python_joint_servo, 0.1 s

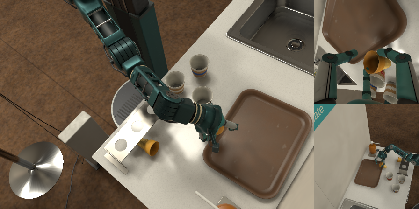R joints -73 71 33 47 -64 144, 154 679 1032, -37 20 -91, 27 -91 -31, 56, tips 0 -33 152, 33 19 153, -33 19 153. Torso joints 636. Camera 467 841 1830, -28 -42 -86, -63 76 -17
arm.servo_j([-1.267, 1.238, 0.574, 0.815, -1.125, 2.520])
arm.gripper.move(0.056)
arm.move_thumb(0.000, -0.033, 0.152)
arm.move_index(0.033, 0.019, 0.153)
arm.move_middle(-0.033, 0.019, 0.153)
torso.move(0.636)

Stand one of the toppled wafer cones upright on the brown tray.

arm.servo_j([-1.280, 1.191, 0.628, 0.964, -1.037, 2.398])
arm.gripper.move(0.042)
arm.move_index(0.027, 0.015, 0.151)
arm.move_middle(-0.027, 0.015, 0.151)
